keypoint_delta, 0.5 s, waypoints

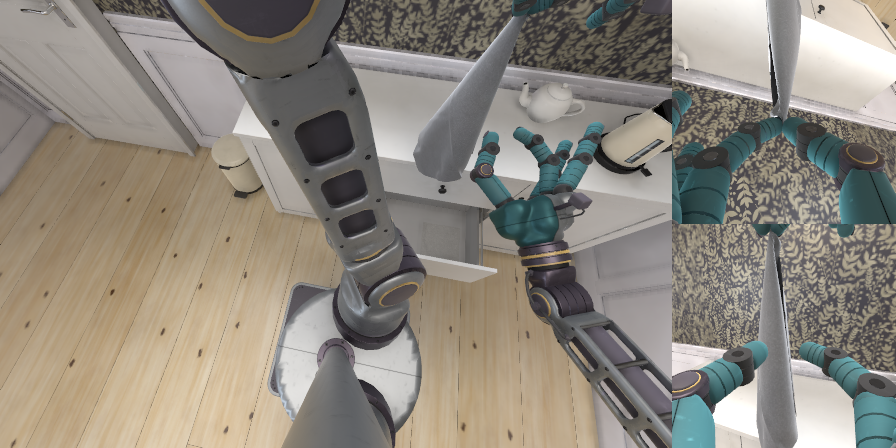R 379 487 392, -16 -17 97, 99 0 16, 40, tips 0 -36 232, 37 164 207, 0 32 234, -37 164 207. L 333 283 519, -8 87 50, -99 0 -16, 0, tips 0 13 232, 37 -124 232, 0 -14 236, -37 -124 232. Camera 1739, 0 93 37, 100 0 0

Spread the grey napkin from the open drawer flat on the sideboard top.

R501502499504500501495500499t500502500i500501500m500499501r500500500 L498500500497500500506500501t500487495m500521491
